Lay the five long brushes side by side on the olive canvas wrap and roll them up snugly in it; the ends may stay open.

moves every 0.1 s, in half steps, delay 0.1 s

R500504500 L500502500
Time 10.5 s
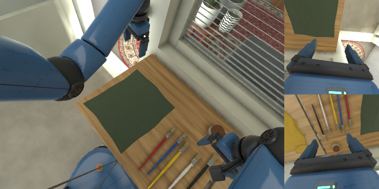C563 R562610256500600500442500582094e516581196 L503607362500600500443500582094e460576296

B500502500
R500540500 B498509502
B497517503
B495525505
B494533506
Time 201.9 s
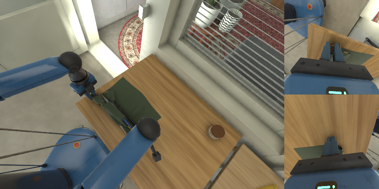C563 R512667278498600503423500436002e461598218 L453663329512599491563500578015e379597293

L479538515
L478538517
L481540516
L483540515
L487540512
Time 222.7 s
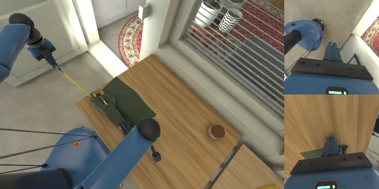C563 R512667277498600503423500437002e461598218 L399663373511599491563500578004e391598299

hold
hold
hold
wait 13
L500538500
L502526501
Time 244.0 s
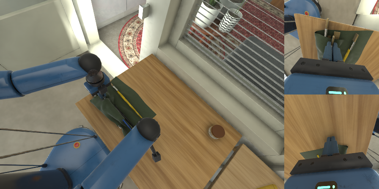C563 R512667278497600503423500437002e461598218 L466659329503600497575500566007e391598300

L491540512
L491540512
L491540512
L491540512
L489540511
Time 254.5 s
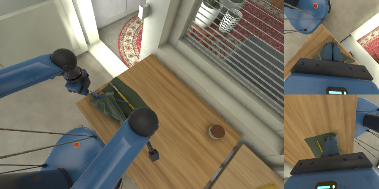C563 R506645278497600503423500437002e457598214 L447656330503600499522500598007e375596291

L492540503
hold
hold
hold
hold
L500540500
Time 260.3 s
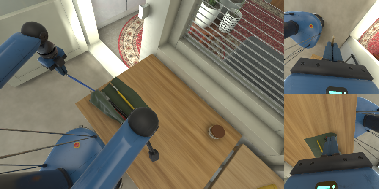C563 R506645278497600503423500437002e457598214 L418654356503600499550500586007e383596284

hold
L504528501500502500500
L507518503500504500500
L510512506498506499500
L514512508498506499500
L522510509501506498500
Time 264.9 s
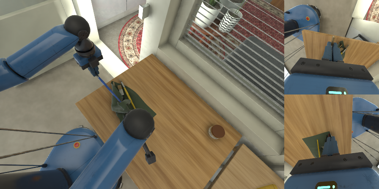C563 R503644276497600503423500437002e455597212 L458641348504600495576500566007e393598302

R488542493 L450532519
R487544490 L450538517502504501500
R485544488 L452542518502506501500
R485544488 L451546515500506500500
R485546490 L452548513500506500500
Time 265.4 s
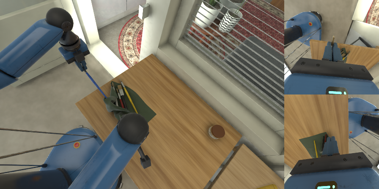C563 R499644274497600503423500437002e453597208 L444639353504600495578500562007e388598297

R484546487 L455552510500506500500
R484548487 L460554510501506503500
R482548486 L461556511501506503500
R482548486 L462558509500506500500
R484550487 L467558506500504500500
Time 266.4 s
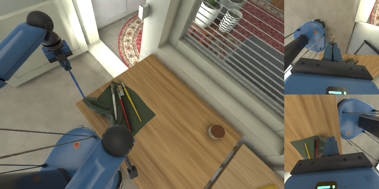C563 R491650267497600503423500437002e447595199 L424648358504600494584500554007e386597290

R489550489 L486554503
R491550490 L490550503502502501500
R492548493 L493548502502502501500
R491546494 L494548500500502500500
R495544496
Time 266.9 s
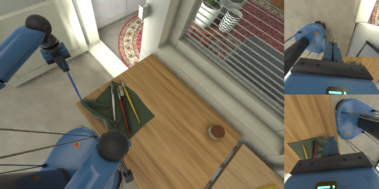C563 R488652265497600503423500437002e446594196 L421651359504600495586500552007e386597289

hold
hold
hold
L495540502
L492540503
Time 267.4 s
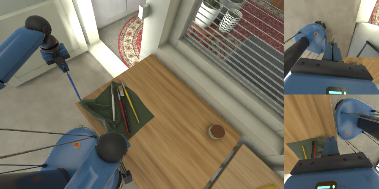C563 R487653264497600503423500437002e446594195 L421652359504600495586500551007e386597289

L487540506
L484540507
L484540507
L484540507
L481540510
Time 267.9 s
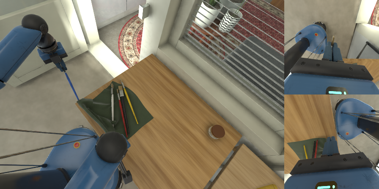C563 R487653264497600503423500437002e446594195 L417652360504600495586500551007e386597289

L480540512
L482542514
L482542514
L479540515
L481538516
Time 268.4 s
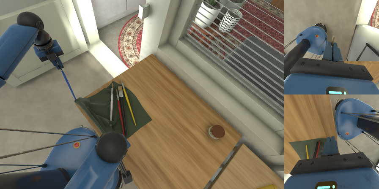C563 R487653264497600503423500437002e446594195 L412653363504600495586500551007e388597290

L487538510
hold
L500540500
hold
hold
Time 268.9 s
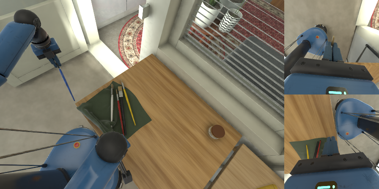C563 R487653264497600503423500437002e446594195 L410653366504600495586500551007e389597292

L496540505
L486538514
L479538520
L480538524
L482536525
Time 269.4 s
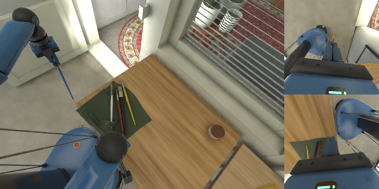C563 R487653264497600503423500437002e446594195 L407652368504600494586500551007e389597293

L482536525
L480538522
L482536523
L484536524
L485536522
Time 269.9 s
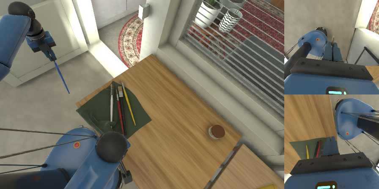C563 R487653264497600503423500437002e446594195 L402652375504600494586500551007e391598299

L486536520
L487536521
L492536516
hold
hold
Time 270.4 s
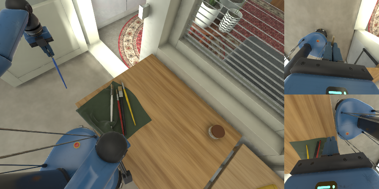C563 R487653264497600503423500437002e446594195 L398651381504600494586500551007e391597304

L501536498
L507528498500502500500
L512520496
L517514494
L521512491500502500500
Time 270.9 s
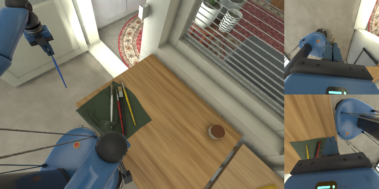C563 R487653264497600503423500437002e446594195 L400648380503600495586500551007e391597304

L529512488
L534512485498502499500
L540512479498504499500
L548516476500506500500
L556518473500506500500
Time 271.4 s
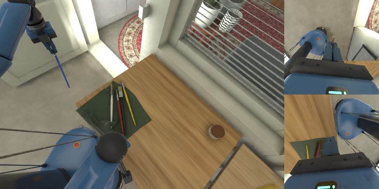C563 R487653264497600503423500437002e446594195 L408641377503600494587500549007e391598302

L562520468
L566526464499504497500
L570534459499506497500
L573538456500506500500
L573540456500506500500
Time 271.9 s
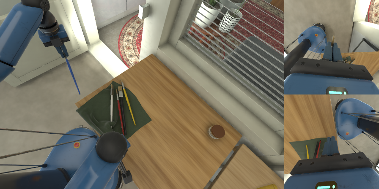C563 R487653264497600503423500437002e446594195 L425637367503600494590500544007e390598299

L570546454499506497500
L568552454499506497500
L564552452
L560552452498504499500
L554554457
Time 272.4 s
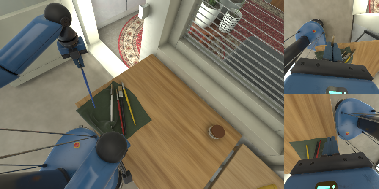C563 R487653264497600503423500437002e446594195 L444638354502600495592500540007e390598299

L550554461501502498500
L542554465501502498500
L533552470498502499500
L520548482
hold
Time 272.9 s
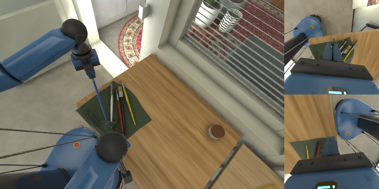C563 R487653264497600503423500437002e446594195 L457642344502600494593500537007e391598300

hold
hold
L510536502500498500500
L522534504500496500500
L533534509500494500500
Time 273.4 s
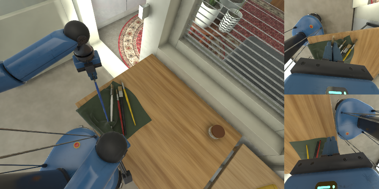C563 R487653264497600503423500437002e446594195 L458642343503600494593500538007e392598301

L542536512500492500500
L551540513500490500500
L556544516500490500500
L562548518501490498500
L565552519501488498500
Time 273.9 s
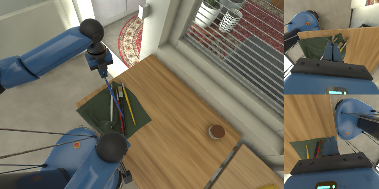C563 R487653264497600503423500437002e446594195 L471642347502600494589501545007e402597307

L566558517500488500500
L566564517500488500500
L562568518501490498500
L556570516501492498500
L549574513501492498500
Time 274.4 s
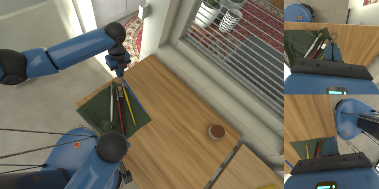C563 R487653264497600503423500437002e446594195 L489648352503600494584500554007e417592315

L542578512501492498500
L532580511
L523578507500496500500
L515576506
L509572504
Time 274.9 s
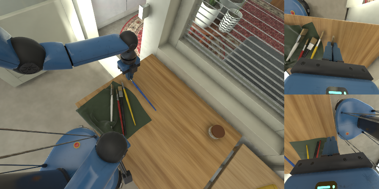C563 R487653264497600503423500437002e446594195 L499659355504600495581500559007e429587321

L504566501
L502560501501500498519
L500552500
hold
hold
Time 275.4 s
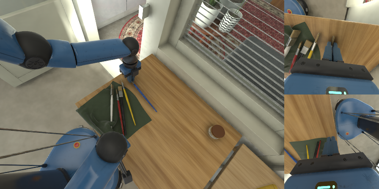C563 R487653264497600503423500437002e446594195 L501666355504600495580500559010e432584323

hold
hold
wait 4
L499524497
L495508496500502500500
L490496492502508501500
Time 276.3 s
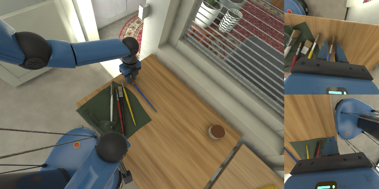C563 R487653264497600503423500437002e446594195 L500664355504600495580500559026e431585322

L484492487501512503500
L475494477501520503500
L465498469502526501500
L456506459502532501500
L453514451501534503500
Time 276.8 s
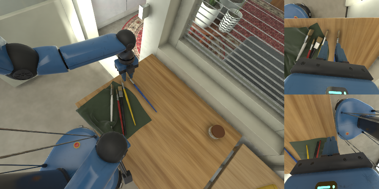C563 R487653264497600503423500437002e446594195 L495652350503600496588499547026e422590316

L451526449499536502500
L451538451500536500500
L454550452502530501500
L461556457502524501500
L471560465500520500500
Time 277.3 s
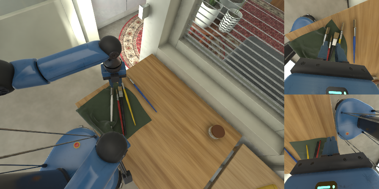C563 R487653264497600503423500437002e446594195 L482649337501600497599499517026e407596307

L480560475499514502500
L491552486
L498542495500502500500
hold
hold
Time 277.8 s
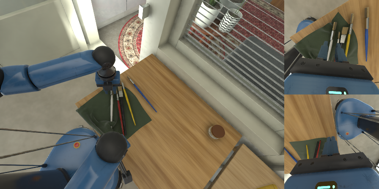C563 R487653264497600503423500437002e446594195 L477653331500600497600500506026e402597304

hold
R499540497 L499550480
R500540496 L501560460502498501500
R498542493 L502566451
R499542491 L503570454503500499500
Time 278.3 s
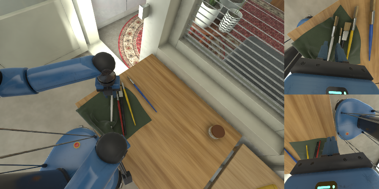C563 R487653264497600503423500437002e445594195 L477656325500600498600500507026e401597303

R499542487 L501572464504500500500
R497544486 L499572476
R497544486 L500570485
R497544486 L501564492500500500500
R497544486 L501554498
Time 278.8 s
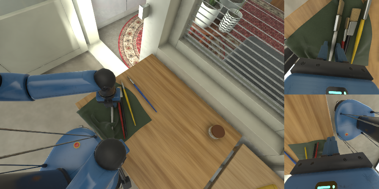C563 R487654260497600503423500437002e443593193 L477665318500600500600500507026e400597302

R499544487 L500546500
R499544487 L500542500
R498542488 L500540500500500500474
R497542490
hold
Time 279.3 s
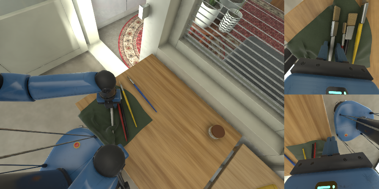C563 R486655257497600504423500437002e441592191 L477666318500600500600500507026e401597302

R501540498
hold
hold
hold
hold
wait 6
